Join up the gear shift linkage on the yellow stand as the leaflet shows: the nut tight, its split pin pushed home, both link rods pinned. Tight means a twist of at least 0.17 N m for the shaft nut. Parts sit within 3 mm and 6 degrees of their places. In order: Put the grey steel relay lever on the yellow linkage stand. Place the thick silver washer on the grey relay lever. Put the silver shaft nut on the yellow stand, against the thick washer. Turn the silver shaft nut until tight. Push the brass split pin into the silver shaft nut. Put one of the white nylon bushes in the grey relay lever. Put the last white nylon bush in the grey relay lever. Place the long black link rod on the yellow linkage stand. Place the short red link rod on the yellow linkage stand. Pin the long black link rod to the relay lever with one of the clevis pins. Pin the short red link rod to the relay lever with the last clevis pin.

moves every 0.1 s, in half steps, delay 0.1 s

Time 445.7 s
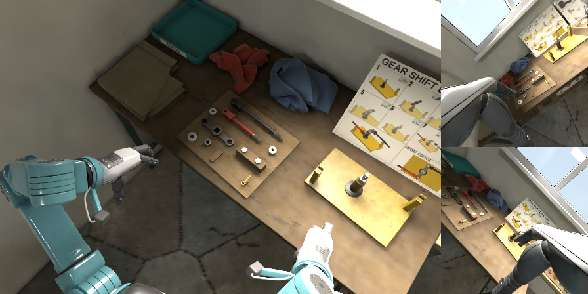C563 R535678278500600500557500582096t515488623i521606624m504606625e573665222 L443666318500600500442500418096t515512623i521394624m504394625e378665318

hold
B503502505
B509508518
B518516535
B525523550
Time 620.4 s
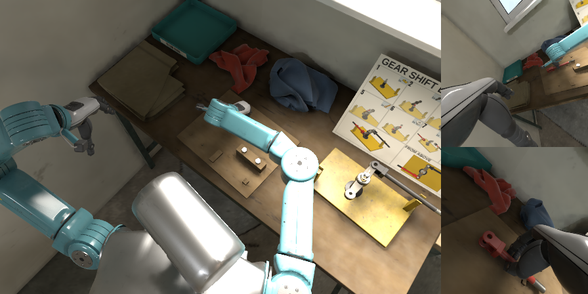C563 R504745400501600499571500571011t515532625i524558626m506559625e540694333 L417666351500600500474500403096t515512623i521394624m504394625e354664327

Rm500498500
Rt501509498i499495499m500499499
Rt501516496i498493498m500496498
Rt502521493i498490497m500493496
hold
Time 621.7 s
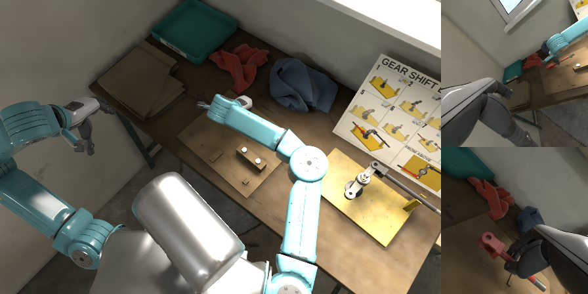C563 R507734397502600499558499581009t515534624i524557626m507558625e550687329 L417666351500600500474500403096t515512623i521394624m504394625e354664327

R533474468497448497500
R533472465498448496500
R533472465498448496500
R535472467498448496500e567492455
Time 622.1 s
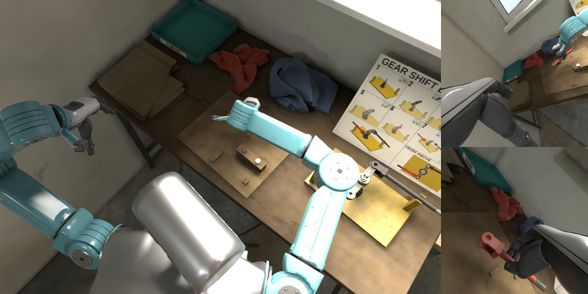C563 R514729391506600499525499597009t515534624i524557626m507558625e566686321 L417666351500600500474500403096t515512623i521394624m504394625e354664327

R535472467500448497500e564494452
R536474465500450497500e561498450
R536474462500450497500
R535474464500448497500
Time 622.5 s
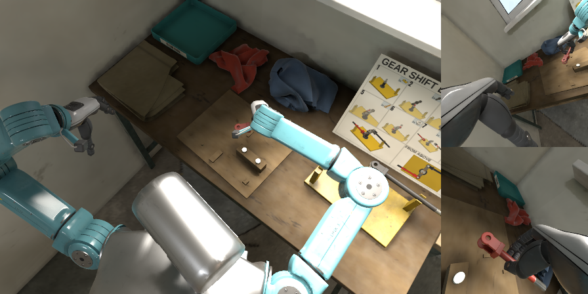C563 R520724384508600502493499600008t515534624i524557626m507558625e575685314 L417666351500600500474500403096t515512623i521394624m504394625e354664327

R535476464498448496500
R537476464501448496500
R537472464501448496500
R537472464501448496500
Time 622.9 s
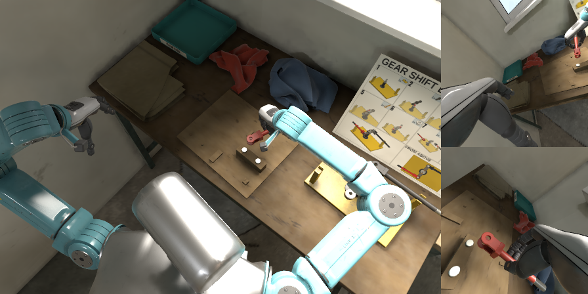C563 R529719376510599506453499588008t515534624i524557626m507558625e587687301 L417666351500600500474500403096t515512623i521394624m504394625e354664327

R536472468501448496500
R538472467503448497500
R539472465501448499500
R539474462501448499500
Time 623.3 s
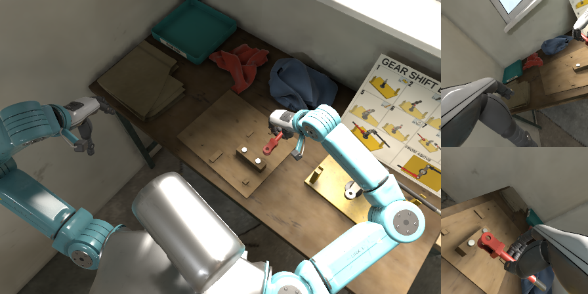C563 R536713369509599512424499565008t515534624i524557626m507558625e592690294 L417666351500600500474500403096t515512623i521394624m504394625e354664327

R536476462503448497500e511502478
R535478464503448497500e509500484
R535480467503448497500e505500491
R535490467503448497500
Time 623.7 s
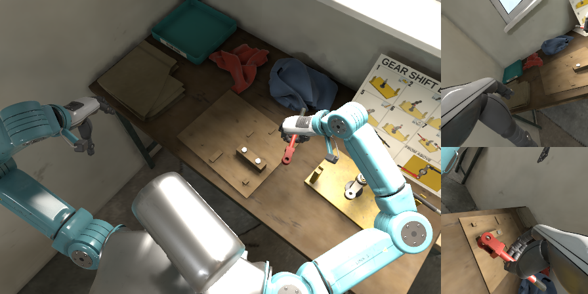C563 R544708361505599516406499533008t515534624i524557626m507558625e594690291 L417666351500600500474500403096t515512623i521394624m504394625e354665327

R536498465504448498500
R537510461503448500500
R537518464503448500500
R536520465503448500500
